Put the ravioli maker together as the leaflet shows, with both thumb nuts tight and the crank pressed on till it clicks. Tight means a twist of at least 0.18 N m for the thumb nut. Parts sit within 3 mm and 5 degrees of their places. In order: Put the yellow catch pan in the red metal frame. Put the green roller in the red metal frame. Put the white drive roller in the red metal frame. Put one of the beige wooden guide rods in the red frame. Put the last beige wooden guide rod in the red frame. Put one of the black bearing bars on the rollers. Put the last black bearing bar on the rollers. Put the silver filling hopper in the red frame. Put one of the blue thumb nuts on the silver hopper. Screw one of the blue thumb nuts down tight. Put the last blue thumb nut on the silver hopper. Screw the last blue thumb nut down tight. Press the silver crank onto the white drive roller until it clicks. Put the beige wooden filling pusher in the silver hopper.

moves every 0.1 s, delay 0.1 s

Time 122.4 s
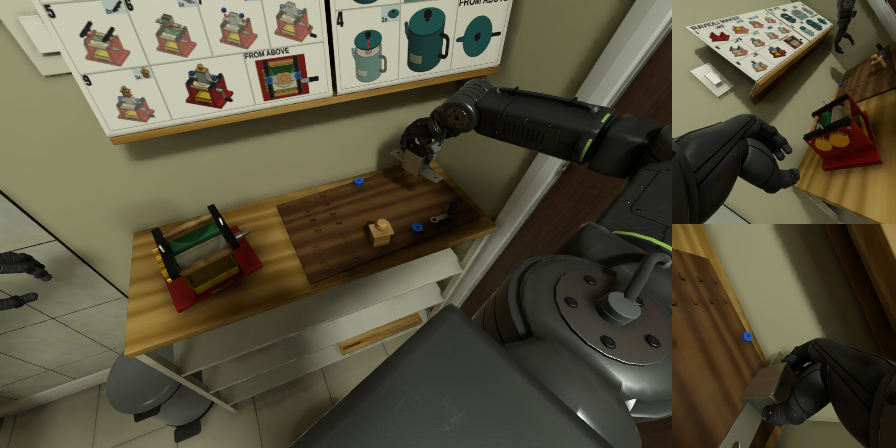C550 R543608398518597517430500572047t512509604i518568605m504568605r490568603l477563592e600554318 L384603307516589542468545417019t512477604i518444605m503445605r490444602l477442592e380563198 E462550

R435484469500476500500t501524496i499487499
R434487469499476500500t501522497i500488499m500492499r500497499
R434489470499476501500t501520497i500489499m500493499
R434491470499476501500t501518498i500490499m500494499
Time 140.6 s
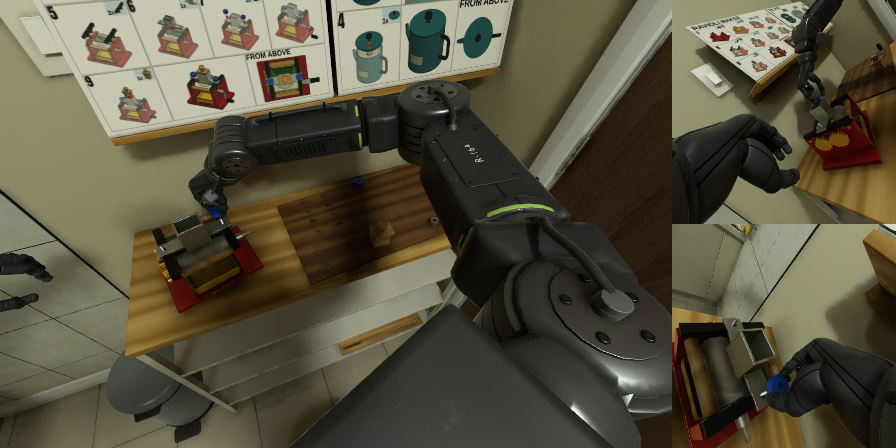C550 R437613357499600500408499540012t514523604i513557605m505538552r491536547l482535543e534557347 L385603307516589542468545417019t512477604i518444605m503445605r490444602l477442592e381563198 E462550

hold
hold
hold
R501501499500500499500
R502503498501500499500
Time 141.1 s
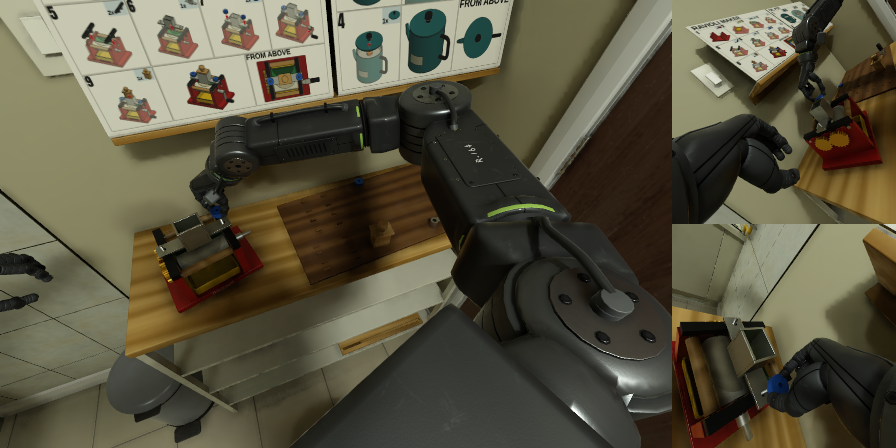C550 R438613357500600500408499540012t514523604i513557605m505538552r491536547l482535543e535558347 L385603307516589542468545417019t512477604i518444605m503445605r490444602l477442592e381563198 E462550

R502505497502500499500
R502505497502500499500
R501506497
R501506498
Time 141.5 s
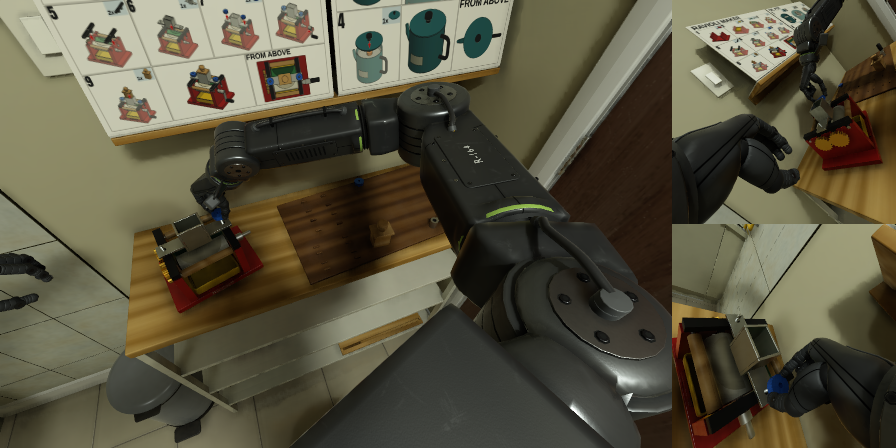C550 R438615357501600502408500540012t514523604i513557605m505538552r491536547l482535543e534558347 L385603307516589542468545417019t512477604i518444605m503445605r490444602l477442592e381563198 E462550

R501507498
R501506499
R501504499
hold
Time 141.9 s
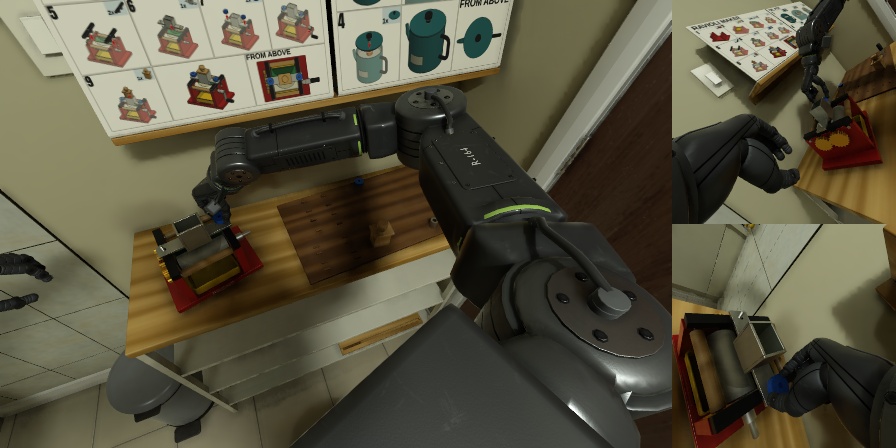C550 R438617356501600502408500540012t514523604i513557605m505538552r491536547l482535543e534559347 L385603307516589542468545417019t512477604i518444605m503445605r490444602l477442592e381563198 E462550

hold
Rt501508498i501492498m500500501
Rt500498500i500502500r500500501l500500501
Rt500495500i501505500m500500502r500499502l500499502
Rt495496500i504504500m500500502
Rt490500500i510500500m500500502r500500502
Rt486505500i513495500m500500502r500500502l501500501
